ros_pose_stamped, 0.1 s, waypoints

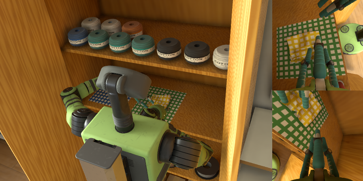R 467 43 65, 84 0 -54, 54 0 84, 24. L 504 150 54, 2 -69 -72, -96 -22 18, 42. Camera -535 -449 1073, 67 43 -61, 45 -88 -13
right_pose: {position: {x: 0.4671, y: 0.0431, z: 0.0645}, orientation: {x: 0.621, y: 0.621, z: 0.338, w: 0.339}}
right_gripper: {position: 0.0243}
left_pose: {position: {x: 0.5045, y: 0.1503, z: 0.0544}, orientation: {x: 0.744, y: -0.555, z: 0.232, w: 0.291}}
left_gripper: {position: 0.0422}

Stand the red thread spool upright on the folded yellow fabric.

right_pose: {position: {x: 0.4564, y: 0.0457, z: 0.0810}, orientation: {x: 0.617, y: 0.623, z: 0.341, w: 0.338}}
left_pose: {position: {x: 0.4954, y: 0.1603, z: 0.0598}, orientation: {x: 0.760, y: -0.565, z: 0.204, w: 0.249}}
left_gripper: {position: 0.0730}
